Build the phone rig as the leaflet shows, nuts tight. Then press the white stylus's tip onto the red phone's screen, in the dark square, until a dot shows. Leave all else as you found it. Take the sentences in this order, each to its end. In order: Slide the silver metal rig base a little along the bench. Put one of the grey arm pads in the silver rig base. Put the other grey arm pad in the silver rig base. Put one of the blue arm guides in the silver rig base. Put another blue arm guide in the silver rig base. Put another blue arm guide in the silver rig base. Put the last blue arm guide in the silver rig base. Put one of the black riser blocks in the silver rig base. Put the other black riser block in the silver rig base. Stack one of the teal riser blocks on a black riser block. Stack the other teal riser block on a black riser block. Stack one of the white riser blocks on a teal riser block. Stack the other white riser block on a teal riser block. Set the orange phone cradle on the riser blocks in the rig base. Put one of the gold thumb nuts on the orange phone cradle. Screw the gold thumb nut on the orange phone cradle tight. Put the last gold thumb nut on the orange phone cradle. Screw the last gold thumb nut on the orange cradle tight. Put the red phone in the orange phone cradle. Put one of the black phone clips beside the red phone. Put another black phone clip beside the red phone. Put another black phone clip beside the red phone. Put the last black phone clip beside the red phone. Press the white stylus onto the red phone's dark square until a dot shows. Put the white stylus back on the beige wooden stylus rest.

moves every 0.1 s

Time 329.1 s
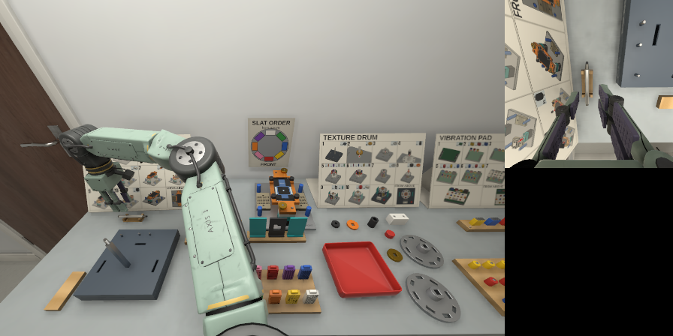C536 R388613356500600500499500400037e473553326 E500536

R500457477500500500540e503480493
R500465471500500500535
R500474470
R500483478
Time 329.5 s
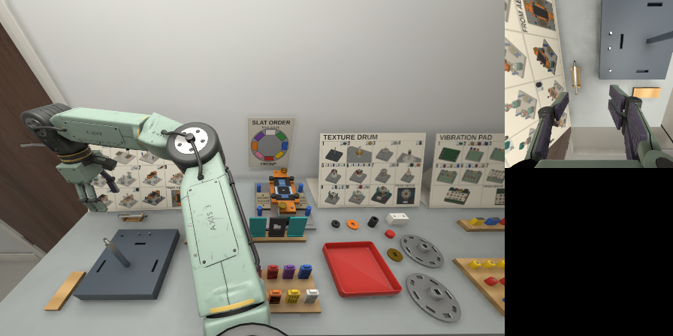C536 R388597345499600501499501400072e476544323 E500536

R499489490
hold
hold
hold
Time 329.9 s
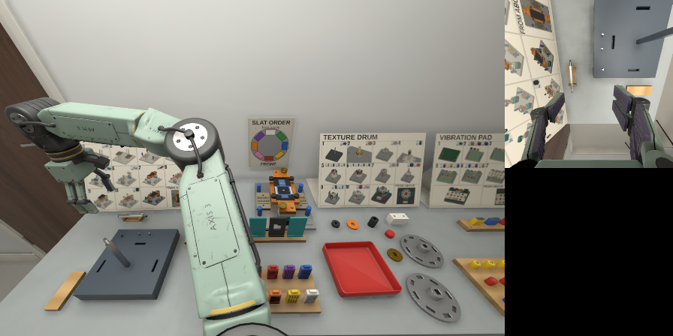C536 R388594342499600500499500400080e476543323 E500536

hold
hold
hold
hold
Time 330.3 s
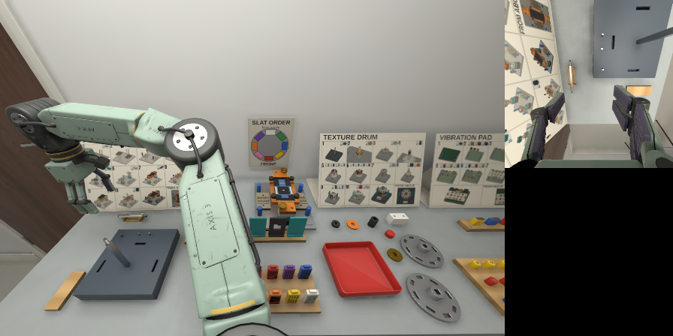C536 R388595342499600500499500400080e476543323 E500536

hold
hold
hold
hold
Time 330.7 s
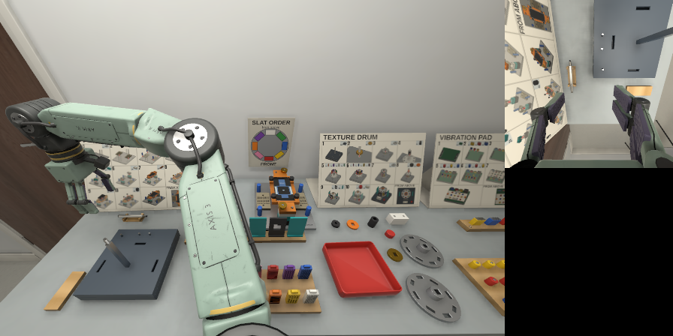C536 R388595342499600500499500400080e476543323 E500536

done
